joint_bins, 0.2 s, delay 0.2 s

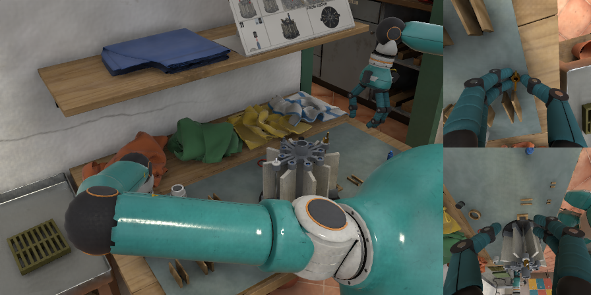R joints 102 94 -52 117 119 -90 -128, 428 -252 193, 0 26 -97, -100 0 0, 53, tips 0 -36 145, 12 35 146, -12 35 146. L joints 127 96 -115 108 -79 68 105, 468 392 29, 0 0 -100, 31 95 0, 12, tips 0 14 145, 12 -15 146, -12 -15 146. Torso joints 380. Base. Camera -257 574 753, 74 -41 -53, -51 -86 -6

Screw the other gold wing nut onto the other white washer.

128 128 128 128 128 128 128 108 128 128 128 128 128 128 128 128 128 128 128 128 128 128 128 128 0 128 130 128 128 129 128 128 128 128 128 128 128 128
